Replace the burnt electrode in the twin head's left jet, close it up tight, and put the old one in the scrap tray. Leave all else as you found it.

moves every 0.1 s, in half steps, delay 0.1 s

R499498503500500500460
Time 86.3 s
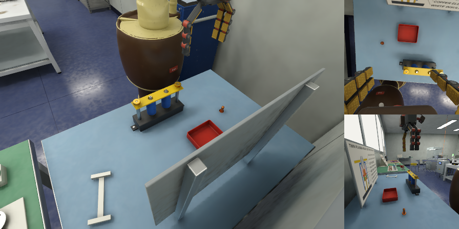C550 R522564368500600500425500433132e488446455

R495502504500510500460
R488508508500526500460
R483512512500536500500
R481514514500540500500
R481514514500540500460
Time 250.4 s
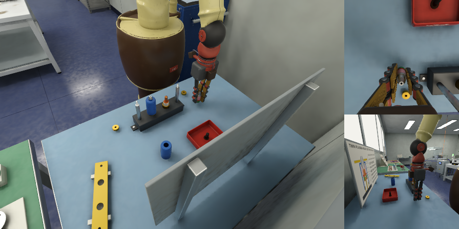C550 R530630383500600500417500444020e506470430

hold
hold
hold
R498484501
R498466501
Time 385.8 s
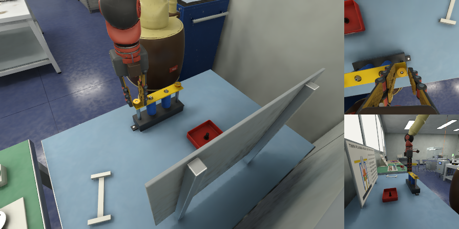C550 R470604352500600500415500447032e474462427

R501496504500380500500
R501496502500380500500
R499496503499380498500
R499496503499380498500
R499496504500380500500
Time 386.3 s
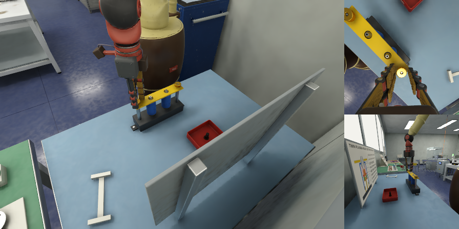C550 R470604352500600500503500400032e474462427

R501496504498380501500
R501498504500380500500
R501498502500380500500
R501498502500404500500
R501496502500448500500
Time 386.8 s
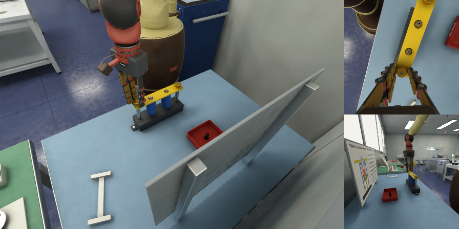C550 R470604352500600500582500443032e474462427

hold
hold
hold
R499496503500500500482
hold
hold
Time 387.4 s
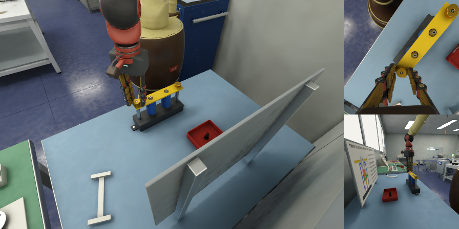C550 R470604352500600500596500473032e474462427

hold
hold
hold
hold
hold
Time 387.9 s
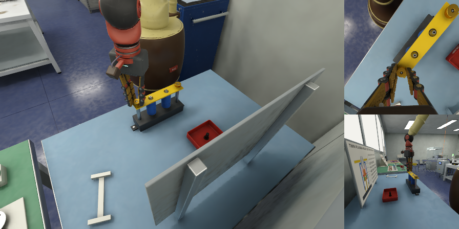C550 R470604352500600500596500473023e474462427

R499496504498526501500
R499496504498570501500
R499496504500604500500
R499496504500618500500
R499496504500622500500
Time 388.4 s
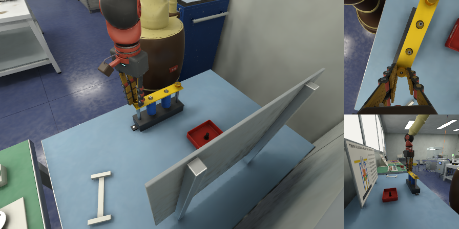C550 R470604352500600500579500438023e474462427

R499496504500622500500
R499496504500620500500
R499496504500620500500
R499496504500622500500
R499496504500622500500
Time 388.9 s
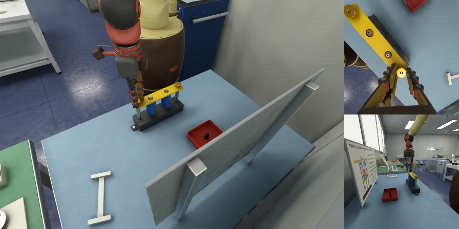C550 R470604352500600500487500401023e474462427

R499496504500622500500
R501496504500620500500
R501496504500620500500
R501496504500620500500
R501496504500620500500
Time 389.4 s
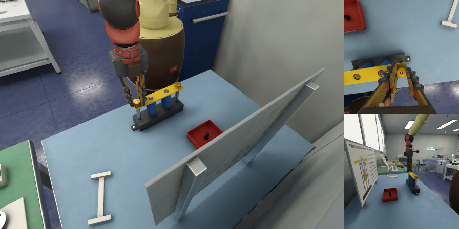C550 R470604352500600500408500462023e474462427

R501496504500620500500
R501496504500620500500
R501496504500620500500
R501496504500620500500
R501496502500620500500
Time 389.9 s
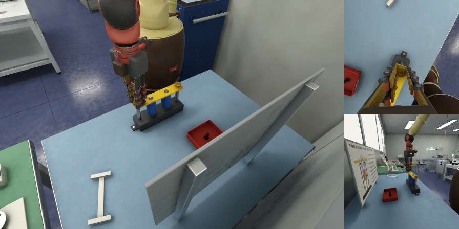C550 R470604352500600500420500560023e474462428

R501496502500622500500
R501494502500622500500
R498494501500598500500
R499494504500554500500
hold
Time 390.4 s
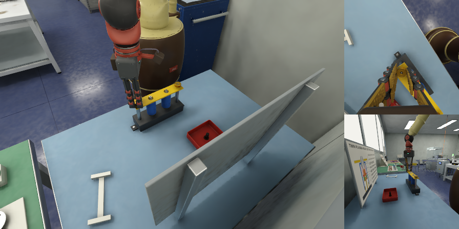C550 R470605352500600500505500600023e474462427

R499494503
hold
R499494503500500500514
hold
hold
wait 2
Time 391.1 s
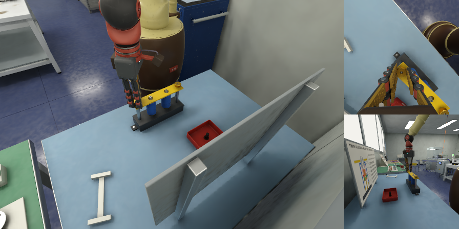C550 R470605352500600500513500599023e474462427

hold
hold
hold
hold
hold
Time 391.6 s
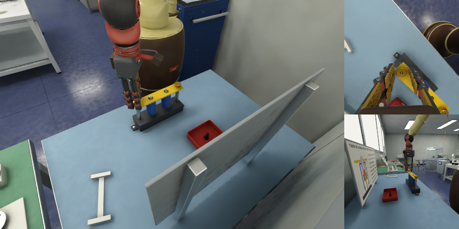C550 R470604352500600500513500599037e474462427

hold
R499482504
R499466504
R499442504498500501500
R502430512498498501540
R501424525500488500540
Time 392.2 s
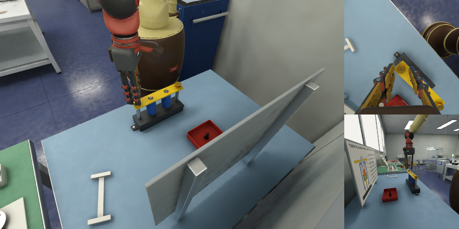C550 R470599352500600500513500599037e474460431

R501432544502474499540
R501442556500466500540
R502452566500464500539
R503458570502464499500
R502460568503464501500
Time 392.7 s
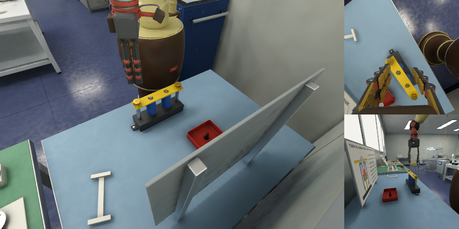C550 R471583364500600499489501599061e474451447

R501468556503464501500
R500476542502466499500
R501488523502478499500
hold
R501498502
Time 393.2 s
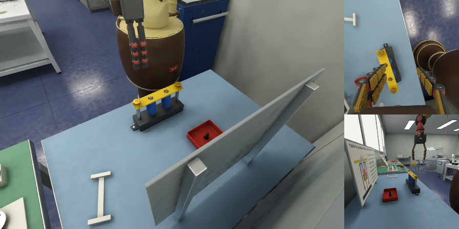C550 R471577375500600499464501593080e475447460

hold
hold
hold
R499496504
hold
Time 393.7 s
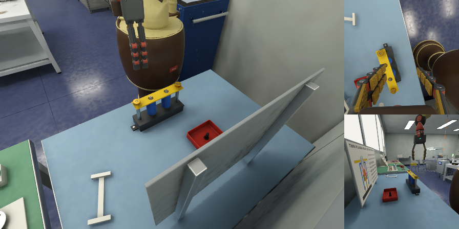C550 R471577374500600500464500593080e475447459

hold
hold
hold
hold
hold
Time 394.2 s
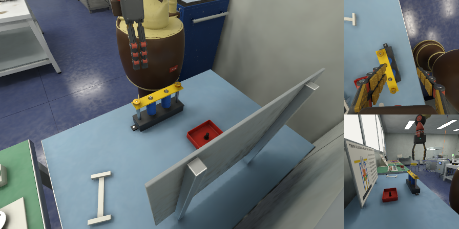C550 R471577374500600500464500593080e475447459

hold
hold
hold
hold
hold
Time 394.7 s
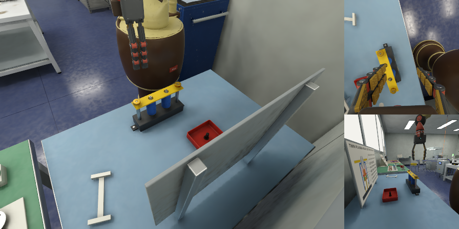C550 R471577375500600500464500593080e475447459

done
